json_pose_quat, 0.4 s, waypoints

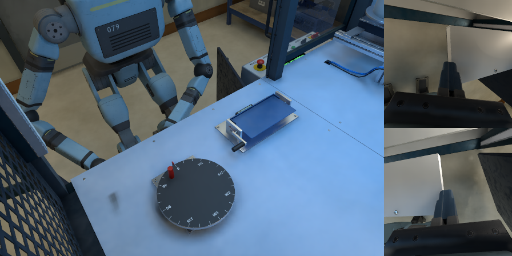R 454 -366 550, 18 9 -98, 2 -100 -8, 0. L 454 -119 546, 17 -43 -89, -8 -90 42, 0. Camera 1243 -411 1670, -58 37 -73, 58 81 -5
{"right": {"position": [0.454, -0.366, 0.550], "rotation": [0.043, -0.995, -0.008, -0.092], "gripper": 0.000}, "left": {"position": [0.454, -0.119, 0.546], "rotation": [0.219, 0.971, -0.020, 0.090], "gripper": 0.000}}

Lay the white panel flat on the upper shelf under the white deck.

{"right": {"position": [0.547, -0.345, 0.524], "rotation": [0.055, -0.979, -0.020, -0.196]}, "left": {"position": [0.545, -0.117, 0.523], "rotation": [0.224, 0.954, -0.037, 0.196]}}
